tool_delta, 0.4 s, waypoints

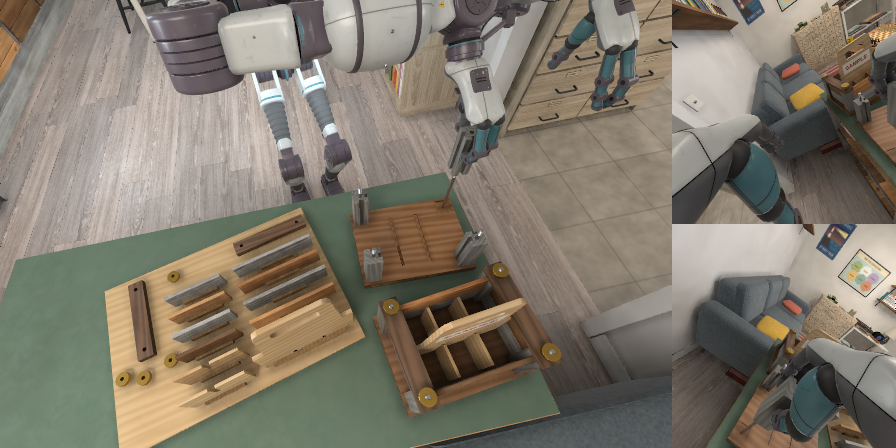R 239 524 485, 0 100 -3, 21 -3 -98, 30, tips 22 31 153, 33 82 154, 8 81 155. L 478 477 605, 1 100 0, -34 0 94, 119, tips 21 14 152, 30 -130 154, 6 -130 154. Camera 1523, -6 86 50, 100 7 0

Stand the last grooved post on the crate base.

R500498598500500500485t503534488i498484495m499483493 L500500500
